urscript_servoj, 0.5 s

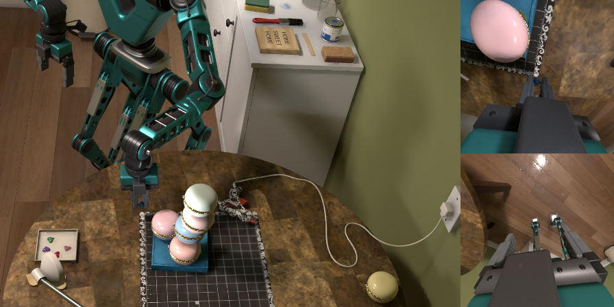R joints 103 6 -99 90 -77 82 -98, 407 50 188, 0 0 -100, 0 -100 0, 94. L joints 56 51 -45 59 61 -96 43, 508 491 63, -5 5 -100, 70 -71 -7, 17. Torso joints 156. Camera 1373 1267 1368, -62 -38 -68, -62 78 13
servoj([1.8025, 0.1010, -1.7300, 1.5663, -1.3377, 1.4394, -1.7090]) # right
rq_move(0) # right
servoj([0.9783, 0.8966, -0.7897, 1.0263, 1.0598, -1.6715, 0.7525]) # left
rq_move(209) # left
set_torso([0.156])

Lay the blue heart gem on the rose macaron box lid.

servoj([1.0525, 0.9315, -0.7520, 0.9541, 1.0444, -1.6983, 0.7662]) # left
rq_move(224) # left
